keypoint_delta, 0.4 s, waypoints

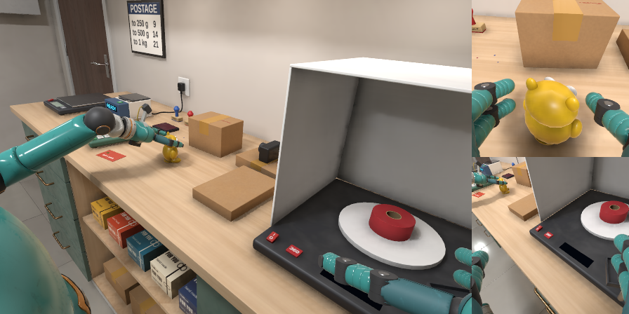R 175 204 205, -13 43 89, 99 9 10, 126, tips 0 -75 146, 12 74 147, -12 74 147. L -196 341 846, 59 46 67, 75 0 -66, 74, tips 0 46 146, 12 -45 147, -12 -45 147. Camera 411, 2 42 91, 100 -5 0

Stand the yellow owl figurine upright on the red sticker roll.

R500500500 L500500500490500509510500492t500493500i500507500m500507500
